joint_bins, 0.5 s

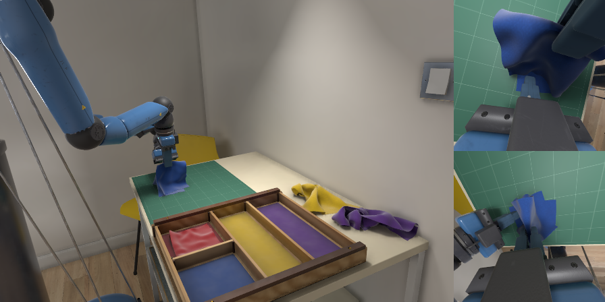R joints -38 12 86 8 -91 40, 417 91 900, 0 19 -98, -1 -98 -19, 10. L joints 7 1 79 29 -83 -97, 433 151 811, 2 -48 -87, -100 -8 2, 0. Torso joints 797. Base. Camera 195 -1021 1286, 37 88 -31, 91 -41 -7

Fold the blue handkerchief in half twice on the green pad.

122 136 110 125 136 132 14 143 136 119 127 120 110 0 128 128 128 128
